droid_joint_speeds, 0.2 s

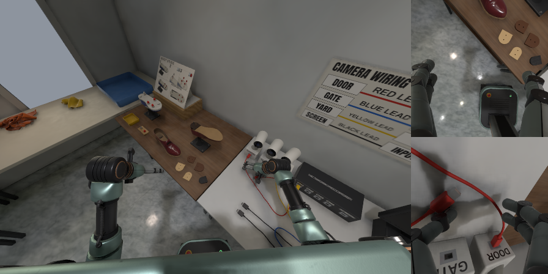R joints -1 18 91 30 -67 -64, 501 -301 28, 38 19 -90, 40 84 35, 66, tips 0 -42 141, 12 41 143, -12 41 143. L joints -5 7 138 6 -108 95, 421 249 235, 42 0 -91, 0 -100 0, 126, tips 0 75 145, 12 -74 147, -12 -74 147. Torso joints 807. Base. Camera 130 -5 786, 65 -4 -76, -6 -100 0

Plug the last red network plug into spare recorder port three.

[-0.01, 0.02, 0.09, 0.00, -0.06, 0.04, 0.48, 0.000, 0.000, 0.000, 0.000, 0.000, 0.000, 0.000, 0.000, 0.000, 0.00, 0.00, 0.00, 0.00, 0.00, 0.00, 0.00, 0.000, 0.000, 0.000, 0.000, 0.000, 0.000, 0.000, 0.000, 0.000, 0.000, 0.000, 0.000, 0.00]
